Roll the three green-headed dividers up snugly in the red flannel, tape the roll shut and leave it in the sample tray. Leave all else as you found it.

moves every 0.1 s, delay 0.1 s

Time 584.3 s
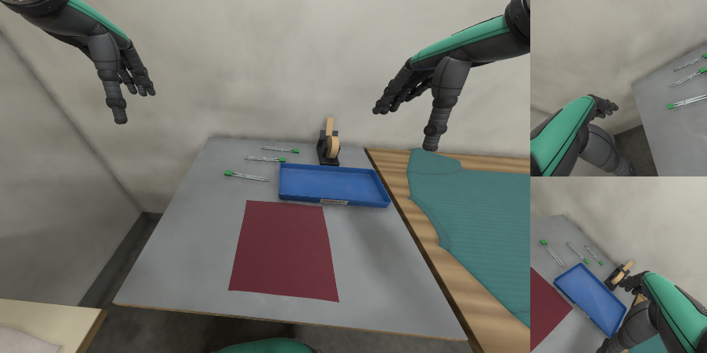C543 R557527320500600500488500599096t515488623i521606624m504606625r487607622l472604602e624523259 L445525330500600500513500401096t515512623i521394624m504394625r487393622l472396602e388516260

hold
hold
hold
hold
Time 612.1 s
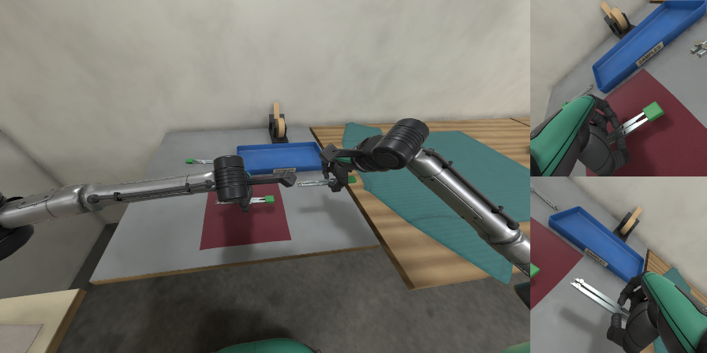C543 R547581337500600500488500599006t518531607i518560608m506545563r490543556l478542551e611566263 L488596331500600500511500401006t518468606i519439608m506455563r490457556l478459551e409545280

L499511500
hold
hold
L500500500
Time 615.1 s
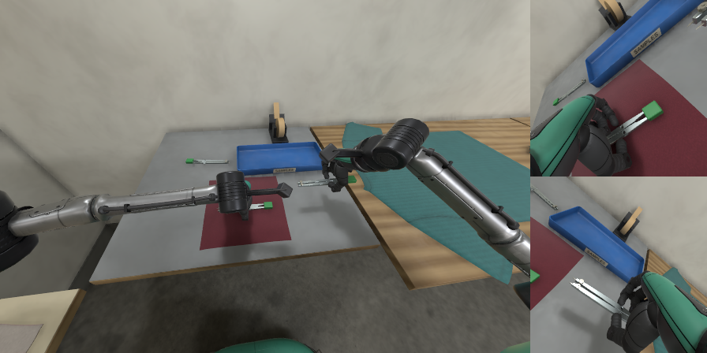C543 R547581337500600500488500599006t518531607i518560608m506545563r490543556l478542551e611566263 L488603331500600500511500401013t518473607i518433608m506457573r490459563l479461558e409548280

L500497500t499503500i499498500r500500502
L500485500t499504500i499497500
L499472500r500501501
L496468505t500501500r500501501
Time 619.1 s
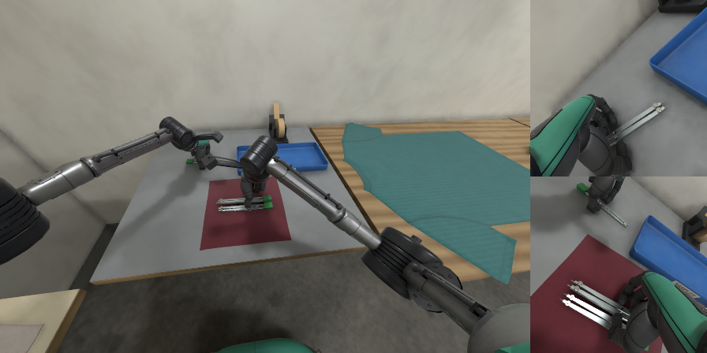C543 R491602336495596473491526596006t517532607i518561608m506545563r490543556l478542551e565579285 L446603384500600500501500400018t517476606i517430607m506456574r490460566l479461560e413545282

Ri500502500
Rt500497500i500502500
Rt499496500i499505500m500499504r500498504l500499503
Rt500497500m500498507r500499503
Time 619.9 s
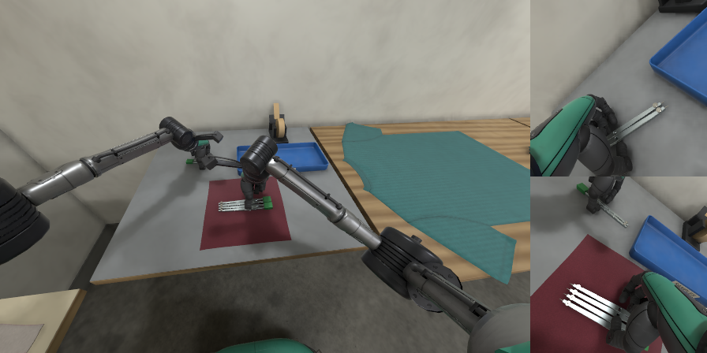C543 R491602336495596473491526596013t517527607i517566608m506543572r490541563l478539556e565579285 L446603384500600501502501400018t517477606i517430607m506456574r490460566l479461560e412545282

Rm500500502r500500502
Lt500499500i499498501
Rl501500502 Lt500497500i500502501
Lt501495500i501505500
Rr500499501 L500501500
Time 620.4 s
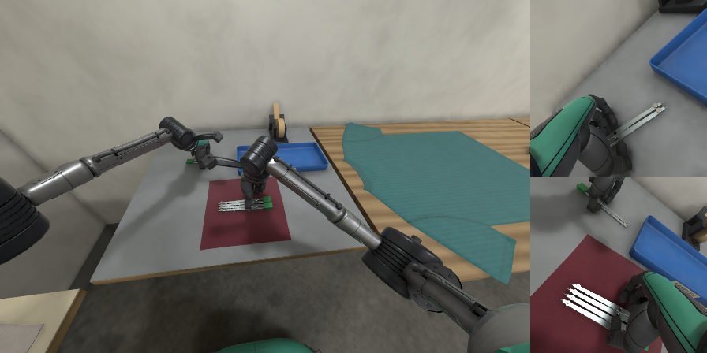C543 R491602336495596473491526596013t517527607i517567608m506543574r490541565l479539559e565579285 L446603384500600501501501400016t517475606i517431608m506456574r490460566l479461560e412545282

Lt500497500i500505500
L500500499t500498500i500505500
Lt500498500i500505500
Lt500497500i500505500
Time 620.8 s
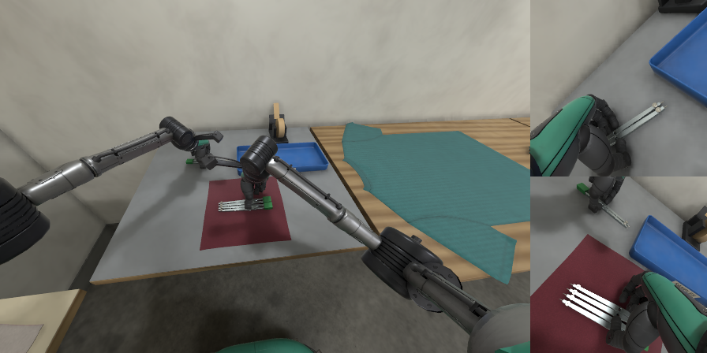C543 R491602336495596473491526596013t517527607i517567608m506543574r490540566l479539560e565579285 L446603384500600500501500400009t517471606i518438608m506456574r490460566l479461560e413545282

Lt500497500i501505500
Lt500500499i500501499
Lt501497498i501503498m500500498r500500498l500500498
Lt501494496i501506496m500500497r500500497l501500497
Lm500500497r500500497
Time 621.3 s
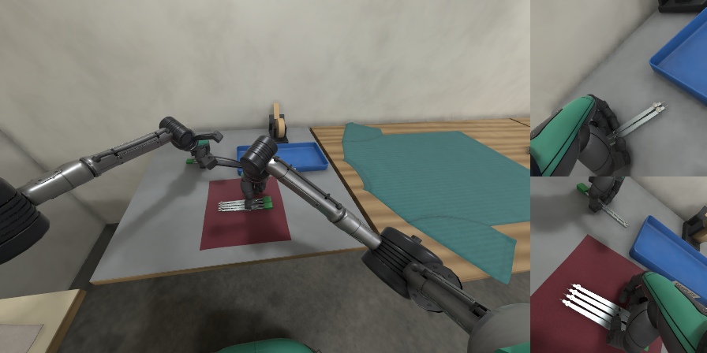C543 R491602336495596473491526596013t517527607i517567608m506543574r490540566l479539560e565579285 L446603384500600500501500400006t518469606i518440607m506456573r490460565l479461558e412545282

Lt500493497i501509497m500500497r500500497l501499497
Lm500500497r500500497
Lm500500497r500500497l500500498
Lm500500497r500500497l500500498
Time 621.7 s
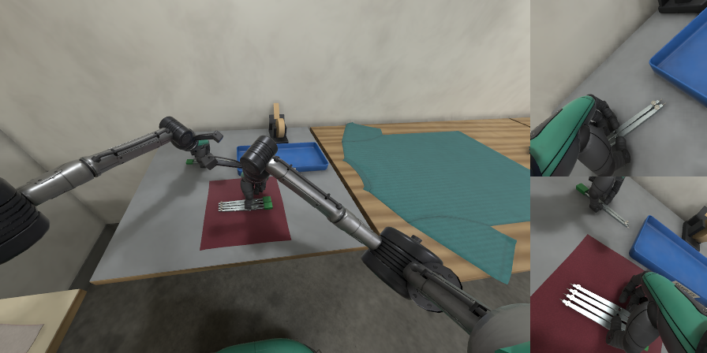C543 R491602336495596473491526596013t517527607i517567608m506543574r490540566l479539560e565579285 L446603384500600500501500400006t518469607i518440608m506456569r490460561l479460555e412545282

hold
R500497500 Lm500500497r500499498l500499498
R500485500
R501472500 Lm500500497r499499498l500499498
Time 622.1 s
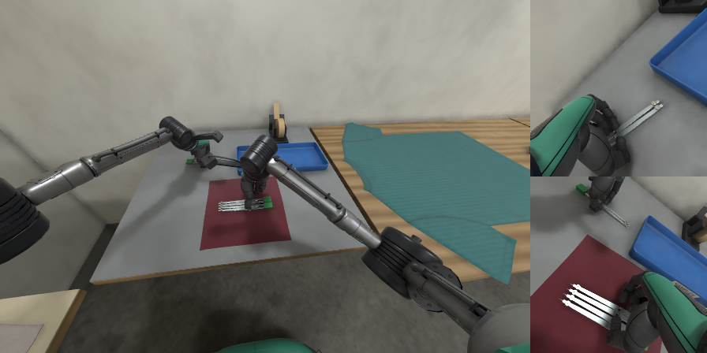C543 R491601336495596473491526596013t517527607i517567608m506543574r490540566l479539560e565579285 L446603384500600500501500400006t518469607i518440608m506456565r491460558l479460553e412545282

R506468499501497500500
R513472498502495500500 L500499500
R526481497503491500500e526495500 L500492500i502509495m500499499r500498499l500499500
R536488497505487501500 L500483500
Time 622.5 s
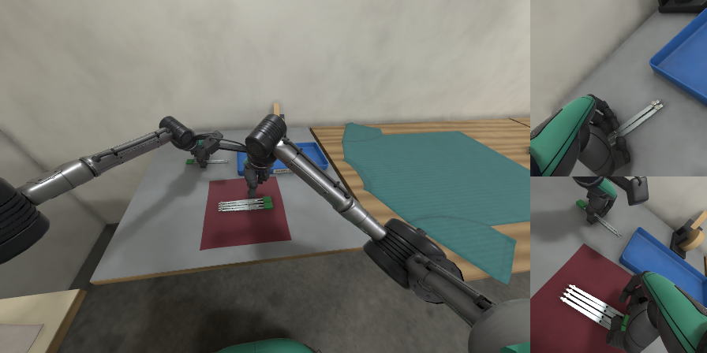C543 R495589336496597475487524596013t517527607i517567608m506543574r490540566l479539560e566576288 L446603384500600500501500400006t518469607i518440608m506456563r490459556l478459551e413545282

R542492496506484501500 L501472499
R543493495506484501500 L504467496
R543494495506484501500 L512473486498499500500
R543494496506484501500 L522483476495498500500
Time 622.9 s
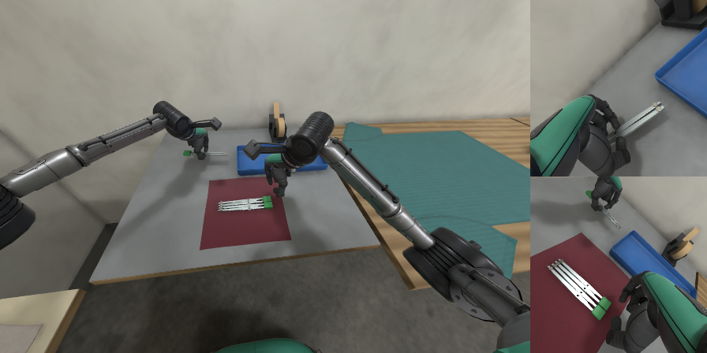C543 R512586335499599483465515593013t517527607i517567608m506543574r490540566l479539560e583575283 L447591383500600500502500400006t518469607i518440608m506455562r490457556l478458551e410541282

R543494496505484501500 L531493466493498500500e496494499
R543495496505484501500 L536497461492497500500e497495499
R543495496506484501500 L537500458492497499500e500498500
R544494496506484501500 L537501458492497499500e503500502
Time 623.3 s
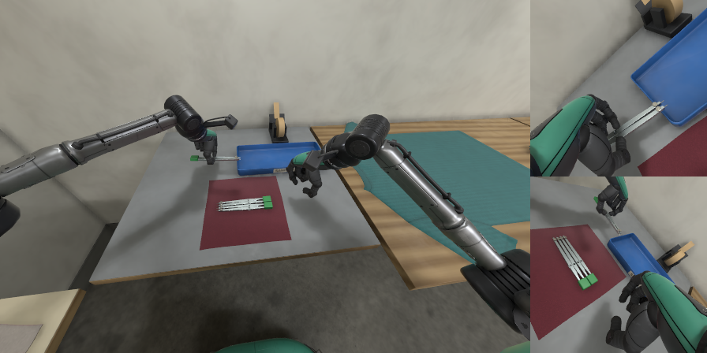C543 R532583333500600493442506581013t517527607i517567608m506543574r490540566l479539560e605570268 L462589366501600490506490401006t518469607i518440608m506455562r490457556l478458551e408539281

R544493496506484501500 L537501458491497499500e505499503
R540495496505486500500 L538502458491497500500
R525497498503491500500 L538500459491497500500
R510499499 L536500461492497499500
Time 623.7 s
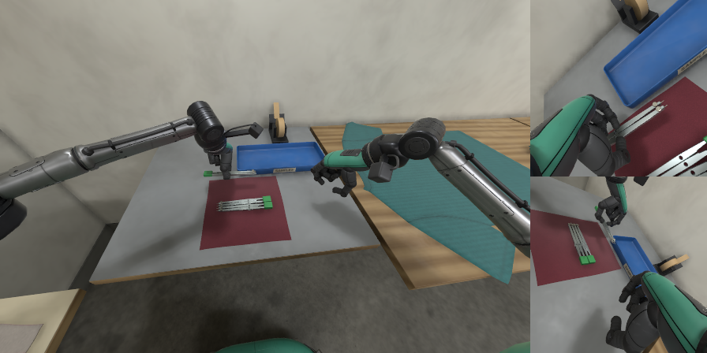C543 R547581332500600500428500569013t517527607i517567608m506543574r490540566l479539560e615564258 L475589351502598481510481402006t518469607i518440608m506455562r490457556l478458551e410539282

L522501475
L509501490
L501500498499500500500
hold
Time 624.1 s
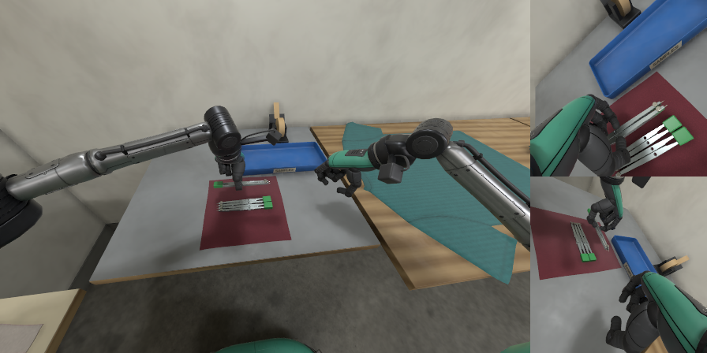C543 R548581332500600500427500568013t517527607i517567608m506543574r490540566l479539560e617562256 L483589342503597475512475404006t518469607i518440608m506455562r490457556l478458551e413540283

L500502500499500500500
L501512499
L501523497
L501525497
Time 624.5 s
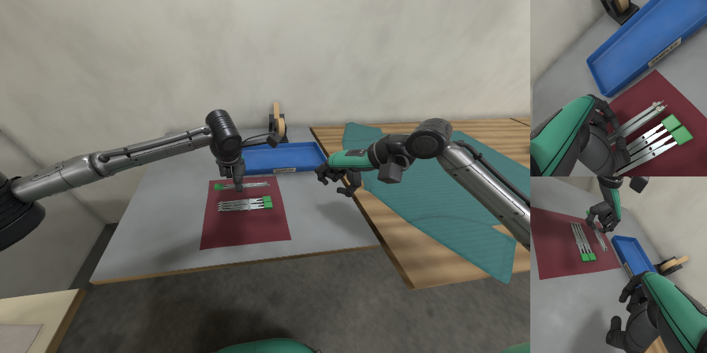C543 R548581332500600500427500568013t517527607i517567608m506543574r490540566l479539560e616562256 L483593342503597474512474404006t518469607i518440608m506455562r490457556l478458551e413541284

L501520498e500506499
L500513499
L500509499
L500505500
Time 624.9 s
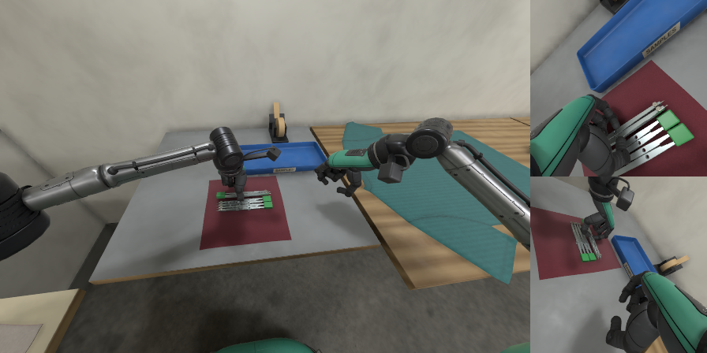C543 R548581332500600500427500568013t517527607i517567608m506543574r490540566l479539560e616562256 L484600341503597474512474404006t518469607i518440608m506455562r490457556l478458551e413544283

hold
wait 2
Lt500497498i501505498
Lt499500500i500501500
Lt500501500i500499500
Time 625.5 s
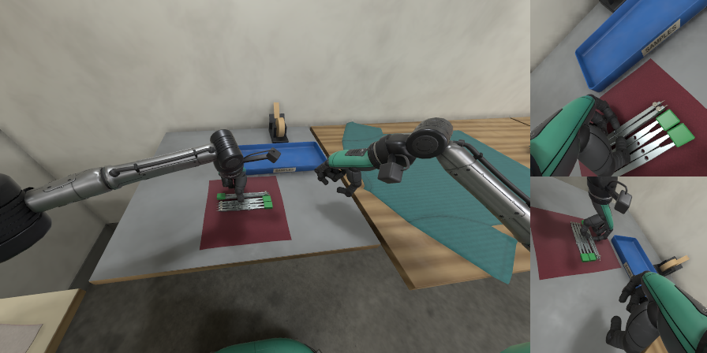C543 R548581332500600500427500568013t517527607i517567608m506543574r490540566l479539560e616562256 L484601341503597474512474404006t518469607i519440608m506455562r490457556l478458551e413544283

Lt500502500i500498500
Lt500503500i499497500
Lt500504500i499494500m500501505r500502503l500500502
Lm500502507r500502506l501502505
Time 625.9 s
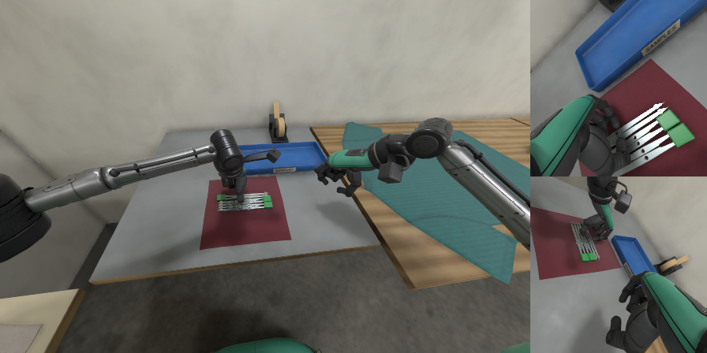C543 R548581332500600500427500568013t517527607i517567608m506543574r490540566l479539560e616562256 L484601341503597474512474404010t518471607i518437609m506455563r490457556l478458551e413544283

Lt499501499m500502507r500502506l500501503
Li500499499m500500506r500500502l501502505
Lm500499505r500500502
Lr500500502
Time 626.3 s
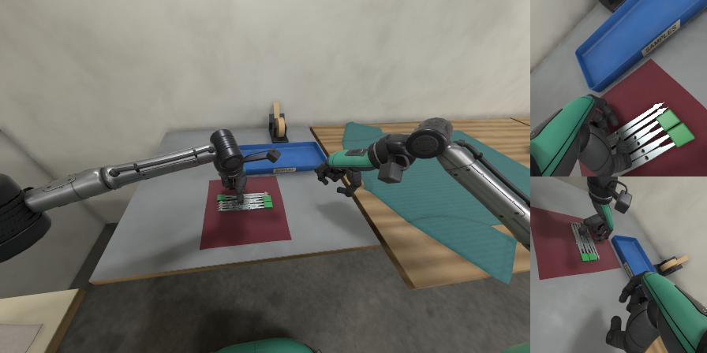C543 R548581332500600500427500568013t517527607i517567608m506543574r490540566l479539560e616562256 L484601341503597474512474404013t517473606i518433608m506457571r490460562l478460556e413544283

Lr500501503l500500502
Lr500500502
Lr500500502l500500501
hold
L500492499t499506500i499494500
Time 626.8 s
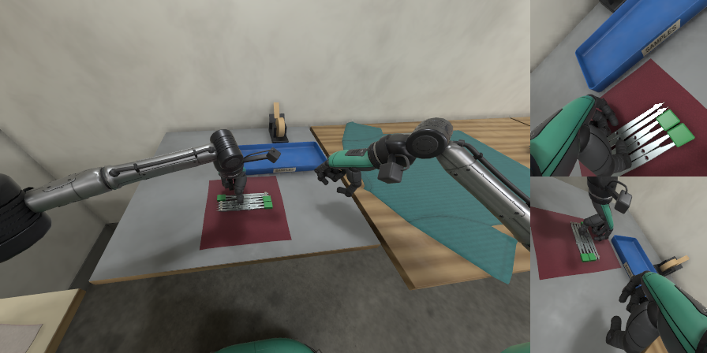C543 R548581332500600500427500568013t517527607i517567608m506543574r490540566l479539560e616562256 L484601341503597474512474404013t517473606i518433607m506456574r490460565l479461560e413544283

L499477499501501500500t499508500i499493500
L497469497502504500500i499494500
L493473492503507500500
L489482488504511499500
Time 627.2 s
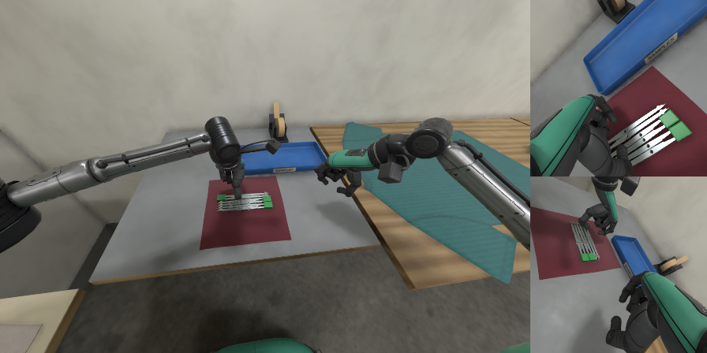C543 R548581332500600500427500568013t517527607i517567608m506543574r490540566l479539560e616562256 L483592340502597476508476403025t516481606i517426608m506456574r490460566l479461560e412541283

L486488485504514498500
L484491484505516499500e472495481
L484493483506517499500e472495478
L484493483506517498500e472496476
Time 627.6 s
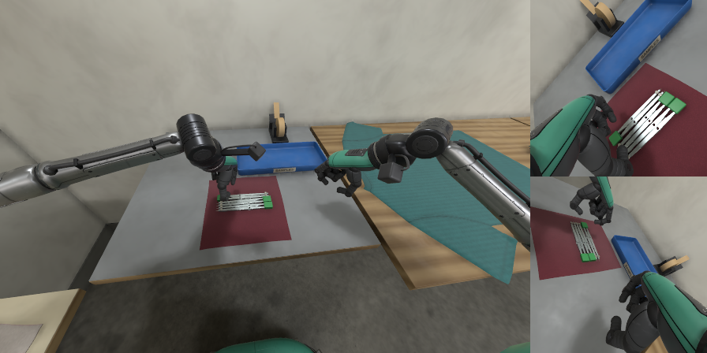C543 R548581332500600500427500568013t517527607i517567608m506543574r490540566l479539560e617562256 L477587334499599483488484402025t516481606i516426608m506456574r490460566l479461560e402539276

L484492483506517498500
L483493483505516498500
L483492483506516498500
L483493482506517499500
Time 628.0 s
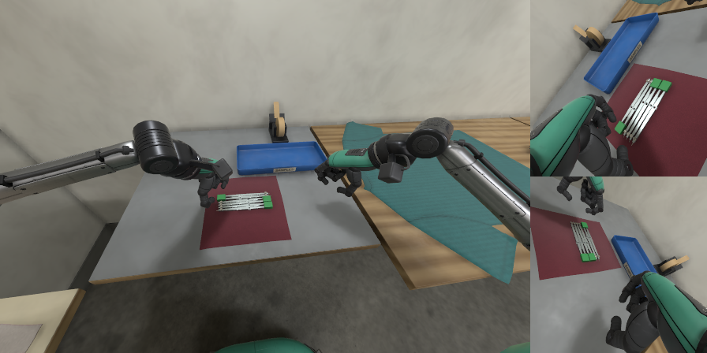C543 R548581332500600500427500568013t517527607i517567608m506543574r490540566l479539560e616562256 L470584327499600492464492407025t516481606i516426608m506456574r490460566l479461560e390538266

L484492482506517499500
L488494487504513499500
L493497494502506499500
hold
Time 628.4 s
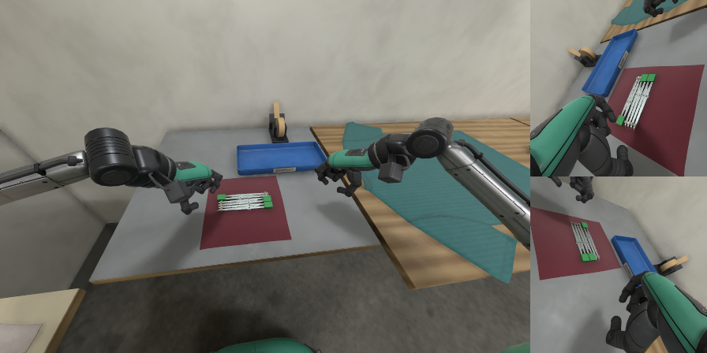C543 R548581332500600500427500568013t517527607i517567608m506543574r490540566l479539560e617562256 L465582322499600501446500416025t516481606i516426608m506456574r490460566l479461560e382537254

hold
hold
Lt500500501i500499502m500500501
Lt502504509i500493511m499499512
Lt502513516i501481517m499491532
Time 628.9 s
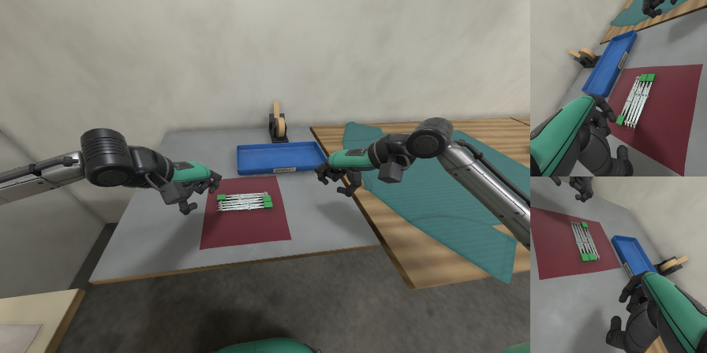C543 R548581332500600500427500568013t517527607i517567608m506543574r490540566l479539560e616562256 L464582321500600500446500416025t516481606i516425608m506456574r490460566l479461560e381537253

Lt500524515i504474513m499463546
Lt498525507i507480504m501441535
Li504494500m501457516
Lt498507499i503498499m501473501
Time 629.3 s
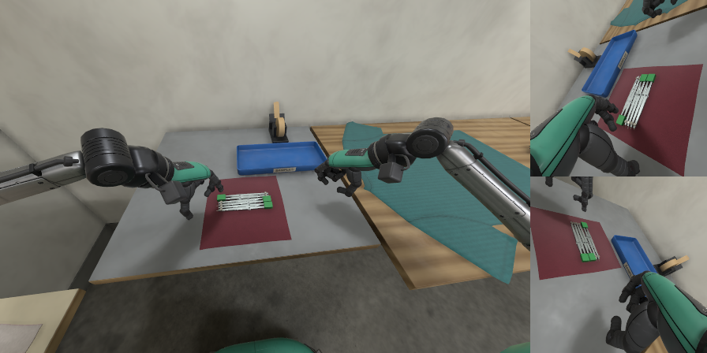C543 R548581332500600500427500568013t517527607i517567608m506543574r490540566l479539560e616562256 L464582321500600500446500416089t516508624i521397625m506410626r490460566l479461560e381537253

Lt499503500i502496499m500489500
hold
Lm500498500
Rt501498504i500504506m500500504
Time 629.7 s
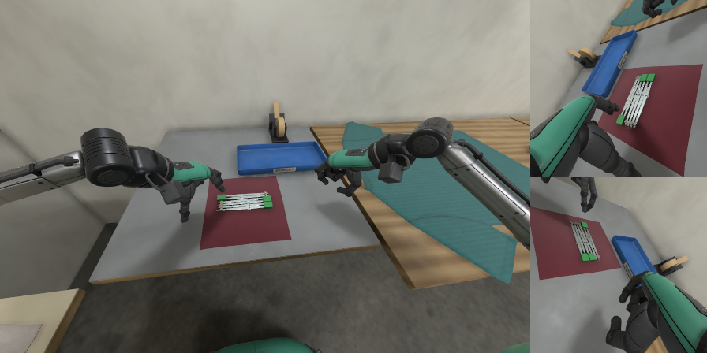C543 R548581332500600500427500568013t517527607i517567608m506543574r490540566l479539560e616562256 L464582321500600500446500416096t515512623i523396625m506394626r490460566l479461560e381537253

Rt501488513i498516514m499504521
Rt501475517i501530516m498527543
Rt498468511i504531508m500552543
Rt499474503i506519501m501555525
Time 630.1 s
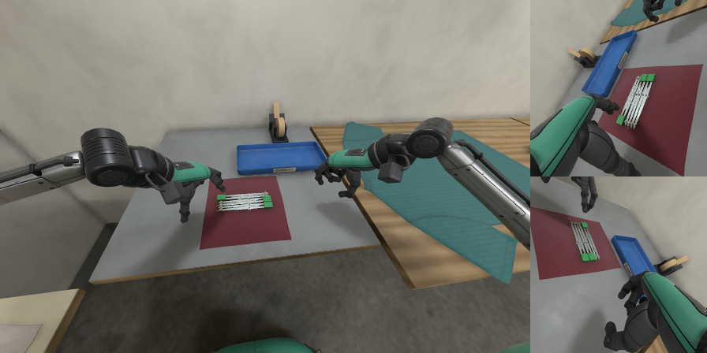C543 R548581332500600500427500568038t518514620i516586623m505549600r490540566l479539560e616562256 L464582321500600500446500416096t515512623i524395625m506394625r490460566l479461560e381537253

Rt497486499i506508499m502533506
Rt498494499m501515500
hold
hold
